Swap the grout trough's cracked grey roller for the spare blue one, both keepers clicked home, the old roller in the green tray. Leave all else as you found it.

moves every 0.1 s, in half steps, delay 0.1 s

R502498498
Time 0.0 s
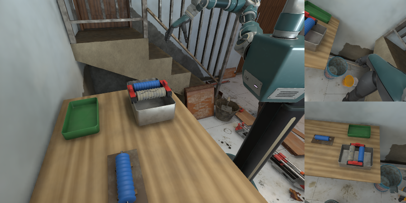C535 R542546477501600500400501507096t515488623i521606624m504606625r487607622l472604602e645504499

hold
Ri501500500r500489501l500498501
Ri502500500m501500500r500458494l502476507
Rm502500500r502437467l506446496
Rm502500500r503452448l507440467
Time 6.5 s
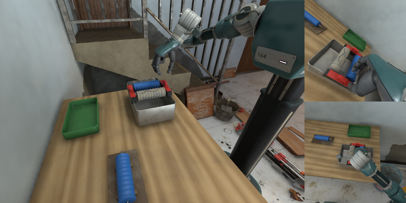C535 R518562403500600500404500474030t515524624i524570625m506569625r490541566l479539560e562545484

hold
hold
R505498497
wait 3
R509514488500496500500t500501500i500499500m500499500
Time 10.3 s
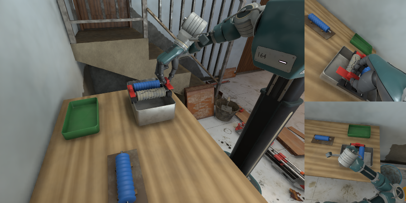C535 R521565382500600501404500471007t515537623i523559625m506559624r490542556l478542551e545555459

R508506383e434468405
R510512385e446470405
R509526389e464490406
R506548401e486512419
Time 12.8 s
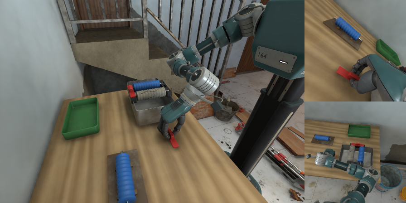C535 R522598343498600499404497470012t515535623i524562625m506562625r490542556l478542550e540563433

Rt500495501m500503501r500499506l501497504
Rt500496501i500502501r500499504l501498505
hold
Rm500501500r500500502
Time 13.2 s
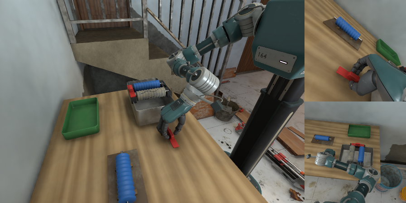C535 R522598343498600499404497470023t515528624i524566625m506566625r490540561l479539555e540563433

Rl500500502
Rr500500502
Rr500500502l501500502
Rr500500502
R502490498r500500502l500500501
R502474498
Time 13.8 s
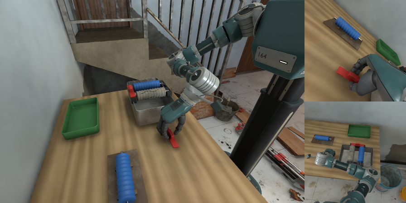C535 R522598343498600499404497471025t515527624i524567626m506567625r490540565l479539559e540563433

R500450500t500497500i500503500m500502500
R497430505e480470497
R483422519e477460511
R464428541e481456537
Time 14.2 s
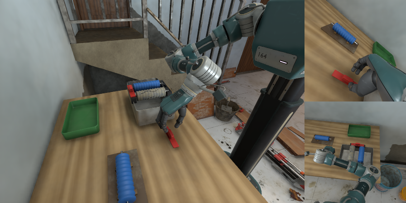C535 R521588344497600499404497471029t515525624i524569626m506569625r490540566l478539559e537560432

R447438560
R439446568
R437454570500500498500
R435458569
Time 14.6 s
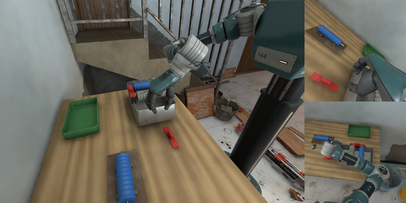C535 R511576356498600499404497471030t515524624i524570626m506569625r490540566l478539559e535551442

R434460571
R434460571
R434460573502500500500e513460560
R434462573e514460555
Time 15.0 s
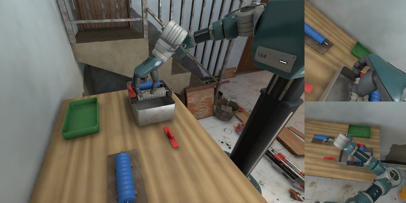C535 R497568371499600499404499471030t515524624i524570626m506569625r490540566l478539559e537545455

R437466568
R445474561500500500500
R456486547
R470498532
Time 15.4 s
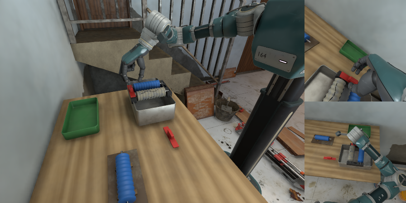C535 R485562385499600500404499471030t515524624i524570626m506569625r490540566l478539559e540538464

R486506517500500500500
hold
hold
hold
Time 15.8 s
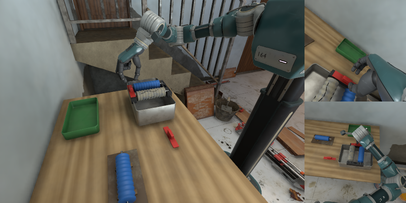C535 R482563388499600500404499471030t515524624i524570626m506569625r490540566l478539559e541537467

hold
R500516500t500501500i500499500m500499500
R500532500502500498500i500498500
R500542502t501505499i500496499m500498499r500500499
R500540498t500502500i500497500m500498500r500501500
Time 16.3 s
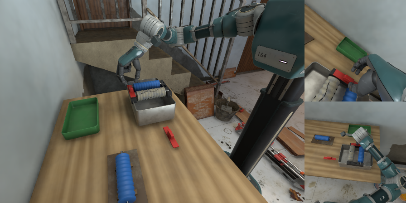C535 R481567388500600501404500470028t515525624i524568626m506568625r490540566l478539559e542538467

R502536498t500504500i500495500m500495500
R504526499i500496500r500500501
R504514499t500503500m500496500
Ri500498499m500499499
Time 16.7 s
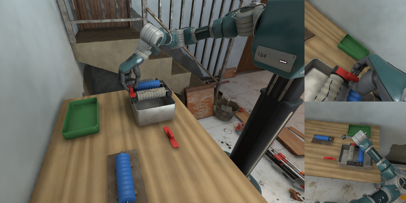C535 R481574388500600501404501471019t515529624i524563625m506563625r490540566l478539559e543541467

Rt501509498i499494499m500496499r500500498l501501498
Rt500503500i500497500m500497500r500500499l501500500
Rt500502501i500502501m500497501r500500501
Rt499496501m500496501r500500501
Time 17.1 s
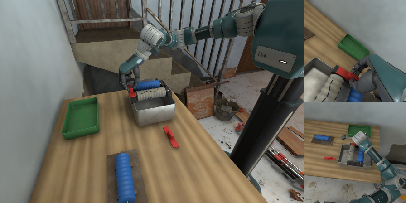C535 R481574388500600501404500471011t515534624i524560625m506560625r490540565l479539559e543541467

Rt500503499i500497499m500498499
Rt501513496i499491498m500495497r500500497l500501498
Rt502521492i498488496m499491495l500500497
Rt502520492i498489496m499490495r500500497l501500497
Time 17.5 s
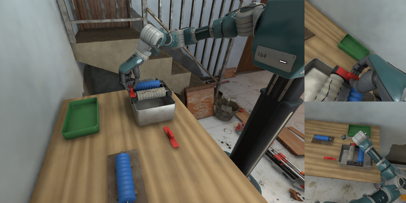C535 R481574388500600501404500470008t515536623i524559625m506559625r490540565l479539558e543541467

Rt502520492i498488496m499489495r500500497l501500498
Rr500500497l501501498
Rr500500497l500500498
Rr500500497l500500498
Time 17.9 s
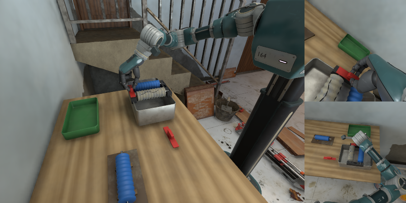C535 R481574388500600501404500470007t515537623i524558625m506558625r490540561l479540555e543541467

hold
Rr500501497l500501498
hold
R502492498
R502478498i498488495r499501499l500501499
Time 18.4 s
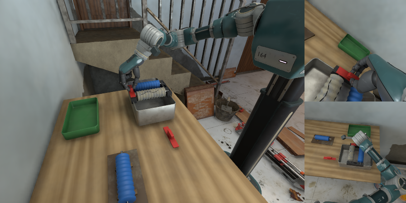C535 R481574388500600501404500471007t515537623i524558625m506558625r490541557l479540552e543541467

R505460497
R509440490
R518448467r500502499l500501500
R532468433e469494456
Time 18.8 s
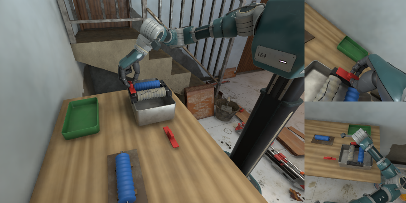C535 R482567388500600501404500471007t515536623i524558625m506558625r490541556l478541551e542539467

R546494408
R552510397
R552520397
R552526399
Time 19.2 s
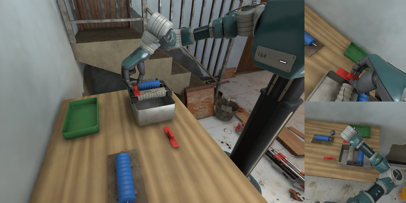C535 R489564372500600501404500471006t515536623i524558625m506558625r490543556l478542551e535540455

R551530403
R551534403e486524419
R548546408e493526424
R542562417e501532433
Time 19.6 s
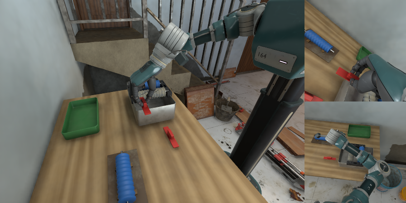C535 R498570352500600501404500471006t515536623i524558625m506558625r490543556l478542551e531546438

R533576436e511538451
R524580458
R516570477
R509554490
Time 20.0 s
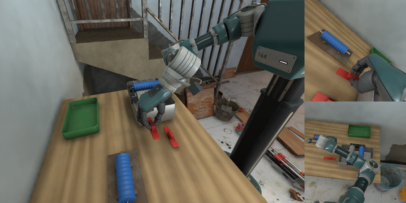C535 R505584339500600501404500471006t515536623i524558625m506558625r490543556l478542551e532552427

R503532497
R502516498
hold
hold
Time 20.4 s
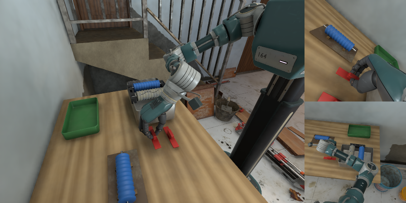C535 R505592337500600501404500470006t515536623i524558625m506558625r490543556l478542551e534556427

hold
R502512500498500502500
R502524500495500503500
R504530501
R502522498t502515495i498491497m500493497
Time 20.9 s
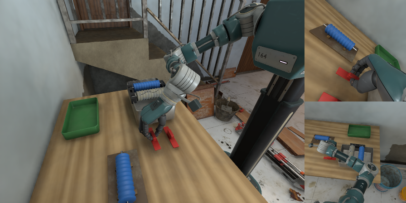C535 R505595338499600499405499470006t515536623i524558625m506558625r490543556l478542551e535558428

R502512498t501505498i499497499m500497499
Rt500499500i500501500m500501500
Rt500499500i500501500
Rt500499500i500502500m500502500
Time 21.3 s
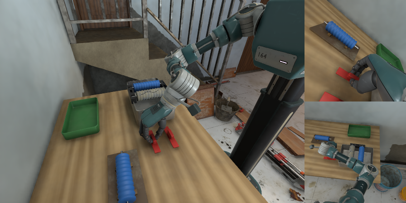C535 R505598337499600498405498470009t515535624i524559625m506559625r490543556l478542551e536559429

Rt500498500i500502500m500502500
Rt500494500i500506500m500506500r500499501l500499501
Ri500506500r500499502l500500503
Rt500495500m500504500r500498506l500499504
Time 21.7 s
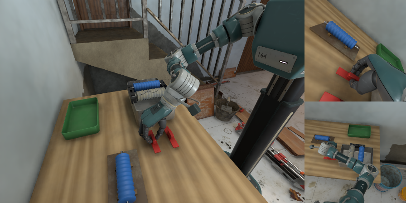C535 R505598338499600498405498470015t515532624i524562625m506562625r490543556l478542551e536559429

Rt500498501r500499504l501498506
Rt500499501r500497504
Rr500498503l500500502
Rr500499503l500500502
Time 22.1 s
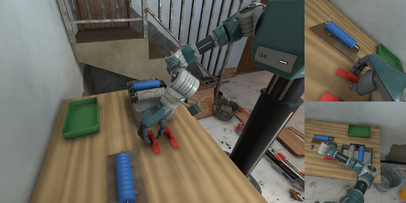C535 R505598338499600498405498470024t515527624i524566625m506566625r490540562l478540557e536559429

hold
hold
R502480498r500501501
R502460498t501498500i500502500m501503500r500501501l501499500
R502448498500494500500t501492500i500508500m501508500r500501501e484474500
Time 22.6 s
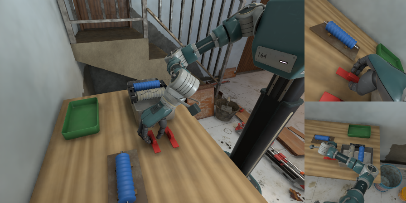C535 R505597338499600498404498470024t514527625i524566625m506566625r490539565l478540559e536559429

R504452499500488500500t500487500i500513500m500513500e484472507
R501460504502476500500t500488500i500512500m500511500
R500466508502466500500m500507500
R500470516500460500500
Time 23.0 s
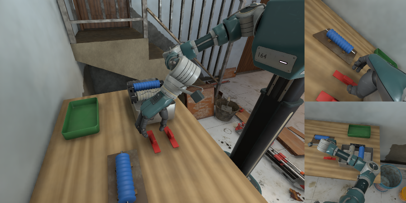C535 R505587338499600499409498460051t515514625i524580625m506580625r490540566l479539559e533553432

R501470523500460500500
R501470531500460500500
R500468537500460500500
R499466547500460500500
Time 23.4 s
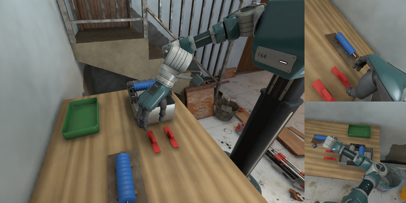C535 R505582342499600499421499439054t515513625i524581625m506581625r490540566l479539559e533549439

R500466555500458500500
R498468561500460500500
R498468563500462500500e517462570
R499472559500462500500
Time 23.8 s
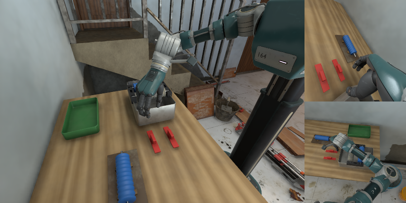C535 R505575355500600499444499417054t515513625i524581625m506581625r490540566l479539559e536541456

R498474555500460500500
R497476557502460500500
R498472561502462500500
R499472566502462500500
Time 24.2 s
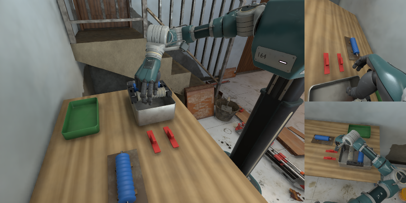C535 R504570365500600499465499406054t515513625i524581625m506581625r490540566l479539559e539537464

R500474564500462500500
R499480557500460500500
R499486549502458500500
R500492537502458500500
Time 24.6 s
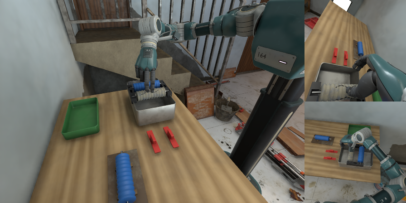C535 R504565378500600499491499400054t515513625i524581625m506581625r490540566l479539559e543533471

R500496529502460500500
R500502518502462498500
R502506511502464500500
R503506503500476500500
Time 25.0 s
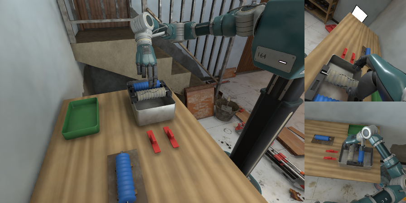C535 R503564385500600500519500402054t515513625i524581625m506581625r490540566l479539559e543533471

hold
hold
hold
R502514498502500500500
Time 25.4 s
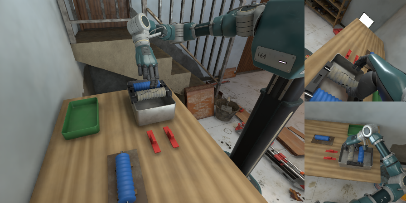C535 R503565385500600500530500405054t515513625i524581625m506581625r490540566l479539559e542534469

R500532498
R502546498
R502548500e507512504
R502542500e505508503
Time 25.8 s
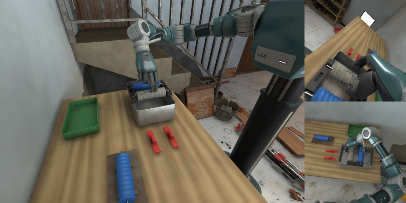C535 R503572385500600500530500405054t515513625i524581625m506581625r490540566l479539559e542536469

R502532498t500503500i500497500m500497500
R502526498t500505499i500498500m500499500
R502520498t500510499i499496500m500497500r500500498l500501499
R502514498t500501500i500499500m500499500r500500501l500501500
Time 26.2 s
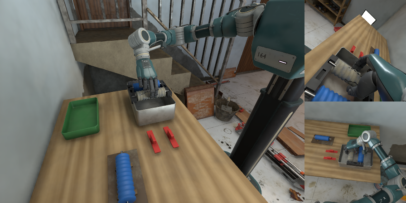C535 R503579386500600500530500405048t515516624i524579625m506580625r490540566l479539559e543538470

Ri500499500m500498500r500500501l500500501
Rm500499500
Rt500502500i500497500m500498500
Rt500505500i500495500m500495500
Ri500495500
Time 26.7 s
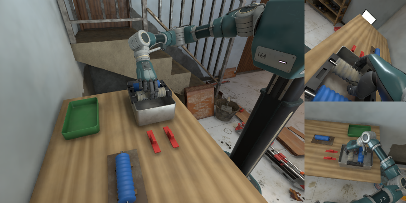C535 R503580385500600500530500405045t515517624i524577625m506577625r490540566l479539560e544538470

Rt500501500i500501500m500495500
Rt500507499i500497499m500497499r500500499l500500499
Rt501515497i499492499m500494498r500500497l500500497
Rt502522495i499489498m500491497l501500497
Rr500500497l501501497
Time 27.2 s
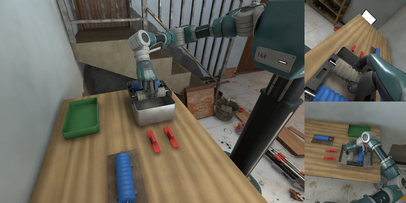C535 R503580385500600500530500405039t515521624i524575625m507574625r490540564l478539558e544538470

Rt501522495i499488498m499489497r500500497l501501497
Rr500500497
Rr500500497l500500498
hold
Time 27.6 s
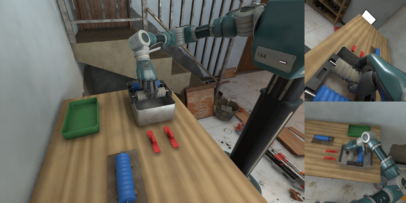C535 R503580385500600500530500405038t515521624i524574625m506574625r490540560l479540554e544538470

R502490498i499489498r500501497l500500498
R502478498
R502458498
R502442498r499501499l500501499
R502434498500504500500
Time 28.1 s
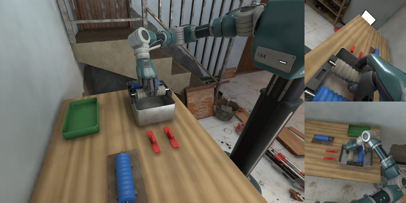C535 R503576386500600500530500405038t515521624i524574625m506574625r490541558l479540552e543537470

R503440497500510500500
R497452497498520502500r500501499l500501499
R484466496498532502500
R469480493496538501500
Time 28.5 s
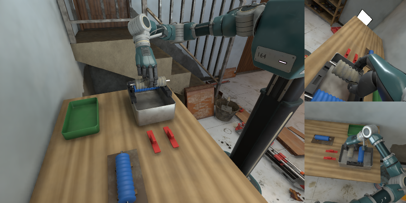C535 R503565385500600500523500403038t515521624i524574625m506574625r490542557l478541552e543534470

R454490487495540503500
R438502484495540503500e492498490
R422510480495538503500e485502478
R417518479495538503500e482508471
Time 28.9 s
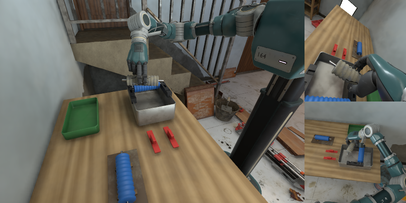C535 R493563383498600497496497400038t515521624i524574625m506574625r490542556l478542551e542533470

R418520481495538503500e482512469
R424520483497538503500e482508469
R426520483497538503500e483510467
R426520481495540505500e483508467
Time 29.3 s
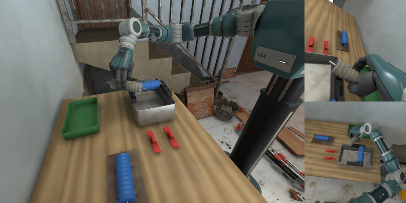C535 R476567380496600495470494405038t515521624i524574625m506574625r490542556l478542551e538534464

R426520481495540505500
R426520483495540505500
R426520483497540503500
R424520483497540503500
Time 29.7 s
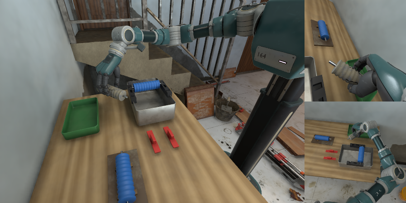C535 R461572377492600494446491416038t515521624i524574625m506574625r490542556l478542551e535536457

R422520480497538503500
R421524480497536503500
R415528478497538503500
R417532479495538505500
